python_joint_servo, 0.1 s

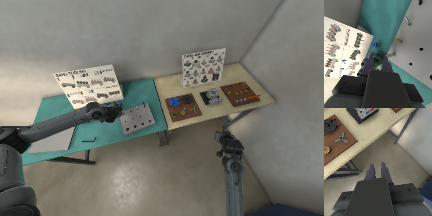R joints -3 12 -3 112 -2 -72 9, 532 -294 984, 61 -11 -79, -4 -99 11, 20. L joints 49 68 -74 107 -40 -55 57, 531 429 996, 58 34 -74, -50 -57 -66, 27. Torso joints 557. Base. Head 15 60. Camera 225 17 1674, 49 13 -86, 26 -97 0
right.servo_j([-0.049, 0.202, -0.052, 1.953, -0.032, -1.252, 0.165])
right.gripper.move(0.020)
left.servo_j([0.853, 1.185, -1.288, 1.863, -0.703, -0.969, 0.988])
left.gripper.move(0.027)
torso.move(0.557)
base.move(0.000, 0.000, 0.000)
head.move(0.260, 1.039)

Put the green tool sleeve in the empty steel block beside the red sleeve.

right.servo_j([-0.049, 0.203, -0.053, 1.953, -0.031, -1.252, 0.165])
left.servo_j([0.857, 1.261, -1.390, 1.950, -0.541, -1.018, 0.665])
left.gripper.move(0.000)
